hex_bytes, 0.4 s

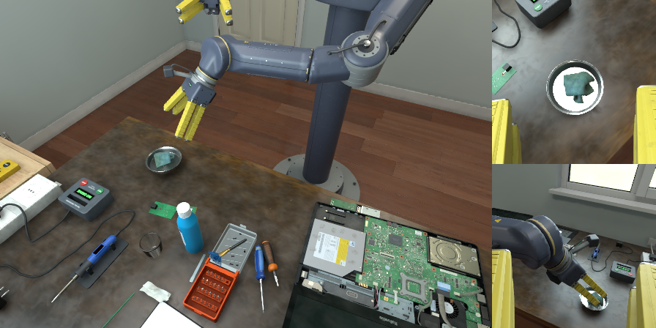R -127 304 870, -15 15 -98, -99 0 15, 110. L -218 525 673, -60 75 -26, -40 0 92, 110. Camera 665, -2 72 70, 100 3 0

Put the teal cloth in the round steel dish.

done
